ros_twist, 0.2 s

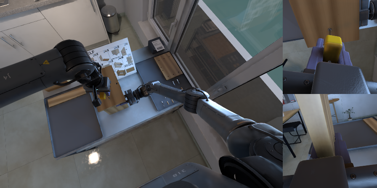R 460 43 196, 1 100 1, 100 -1 -1, 20. L 461 62 410, 0 0 -100, -37 -93 0, 26. Base. Camera 209 -21 963, 30 -13 -94, -40 -92 0

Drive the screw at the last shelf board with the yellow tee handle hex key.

right_twist: {linear: {x: 0.000, y: 0.000, z: 0.000}, angular: {x: 0.00, y: 0.00, z: 0.00}}
right_gripper: {position: 0.000}
left_twist: {linear: {x: 0.002, y: 0.003, z: -0.001}, angular: {x: 0.00, y: 0.00, z: 0.11}}
left_gripper: {position: 0.000}
cmd_vel: {linear: {x: 0.000, y: 0.000}, angular: {z: 0.00}}
